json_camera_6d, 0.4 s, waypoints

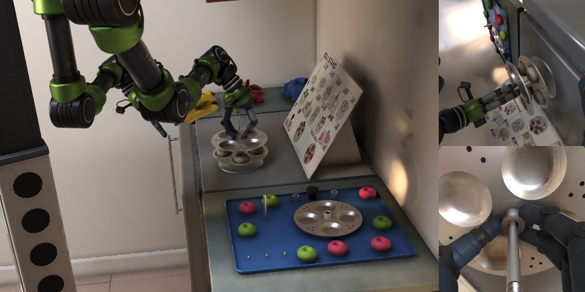R 61 -39 1843, 5 91 42, -96 -7 28, 14, tips 0 -18 146, 12 15 146, -12 13 146. L -193 -84 1902, 59 60 -54, 15 58 80, 126, tips 0 75 145, 12 -74 147, -12 -74 147. Base. Camera 1704, -7 -90 -42
{"right": {"position": [0.061, -0.039, 1.843], "rotation": [-0.281, 0.413, -0.866, -0.959, -0.074, 0.275], "gripper": 0.014, "thumb": [0.000, -0.018, 0.146], "index": [0.012, 0.015, 0.146], "middle": [-0.012, 0.013, 0.146]}, "left": {"position": [-0.193, -0.084, 1.902], "rotation": [-0.790, 0.559, -0.253, 0.150, 0.576, 0.804], "gripper": 0.126, "thumb": [0.000, 0.075, 0.145], "index": [0.012, -0.074, 0.147], "middle": [-0.012, -0.074, 0.147]}, "base": [0.000, 0.000, 0.000]}

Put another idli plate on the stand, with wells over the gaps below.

{"right": {"position": [0.062, -0.039, 1.843], "rotation": [-0.281, 0.413, -0.866, -0.959, -0.074, 0.275], "gripper": 0.035, "thumb": [0.000, -0.027, 0.145], "index": [0.012, 0.025, 0.146], "middle": [-0.012, 0.025, 0.146]}, "left": {"position": [-0.193, -0.084, 1.901], "rotation": [-0.789, 0.560, -0.252, 0.150, 0.575, 0.804], "gripper": 0.126, "thumb": [0.000, 0.075, 0.145], "index": [0.012, -0.074, 0.147], "middle": [-0.012, -0.074, 0.147]}, "base": [0.000, 0.000, 0.000]}
